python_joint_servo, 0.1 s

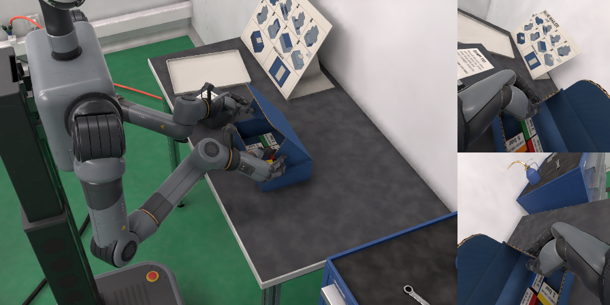R joints -9 15 -38 108 -51 -55 160, 541 -109 127, 84 44 -32, 37 -89 -27, 13, tips 16 29 123, 24 57 127, 6 59 124, -13 53 120. L joints -4 23 -44 108 -49 -62 169, 543 115 130, 86 -41 -31, -33 -90 27, 2, tips 17 -35 124, 24 -53 125, 6 -55 125, -14 -43 56. Torso joints 764. Base. Camera 50 -1138 1271, 22 67 -70, 94 -33 -2
right.servo_j([-0.161, 0.266, -0.671, 1.884, -0.898, -0.952, 2.800])
right.gripper.move(0.013)
right.move_thumb(0.016, 0.029, 0.123)
right.move_index(0.024, 0.057, 0.127)
right.move_middle(0.006, 0.059, 0.124)
right.move_ring(-0.013, 0.053, 0.120)
left.servo_j([-0.062, 0.396, -0.765, 1.883, -0.857, -1.081, 2.948])
left.gripper.move(0.002)
left.move_thumb(0.017, -0.035, 0.124)
left.move_index(0.024, -0.053, 0.125)
left.move_middle(0.006, -0.055, 0.125)
left.move_ring(-0.014, -0.043, 0.056)
torso.move(0.764)
base.move(0.000, 0.000, 0.000)

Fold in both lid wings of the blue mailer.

right.servo_j([-0.242, 0.288, -0.675, 2.010, -0.872, -0.951, 2.652])
right.gripper.move(0.025)
right.move_thumb(0.017, 0.024, 0.123)
right.move_index(0.026, 0.075, 0.122)
right.move_middle(0.006, 0.065, 0.124)
right.move_ring(-0.014, 0.065, 0.121)
left.servo_j([-0.060, 0.398, -0.766, 1.882, -0.842, -1.072, 2.942])
left.gripper.move(0.000)
left.move_thumb(0.020, -0.045, 0.121)
left.move_index(0.024, -0.049, 0.124)
left.move_middle(0.006, -0.047, 0.121)
left.move_ring(-0.013, -0.043, 0.056)
